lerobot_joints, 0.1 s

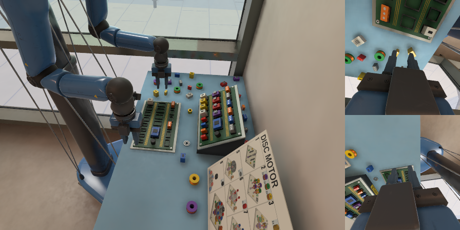R joints 19 -27 130 0 -103 71, 255 -277 168, 0 0 -100, -100 1 0, 30. L joints -14 -19 110 1 -91 -71, 304 153 81, -1 -2 -100, -100 -8 1, 32. Torso joints 830. Base. Camera 452 -717 761, -8 69 -72, 99 10 0
{"right_j1.pos": 19.1, "right_j2.pos": -27.1, "right_j3.pos": 130.3, "right_j4.pos": -0.1, "right_j5.pos": -103.2, "right_j6.pos": 71.2, "right_grip.pos": 32, "left_j1.pos": -14.5, "left_j2.pos": -19.3, "left_j3.pos": 109.7, "left_j4.pos": 1.1, "left_j5.pos": -90.5, "left_j6.pos": -70.7, "left_grip.pos": 34, "t1.pos": 830.0, "forward.pos": 0.0, "left.pos": 0.0, "turn_left.pos": 0.0}

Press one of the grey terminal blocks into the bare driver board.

{"right_j1.pos": 19.1, "right_j2.pos": -27.1, "right_j3.pos": 130.3, "right_j4.pos": -0.1, "right_j5.pos": -103.2, "right_j6.pos": 71.3, "right_grip.pos": 32, "left_j1.pos": -7.2, "left_j2.pos": -17.0, "left_j3.pos": 107.8, "left_j4.pos": 0.0, "left_j5.pos": -90.7, "left_j6.pos": -75.0, "left_grip.pos": 34, "t1.pos": 830.0, "forward.pos": 0.1, "left.pos": 0.1, "turn_left.pos": 0.0}
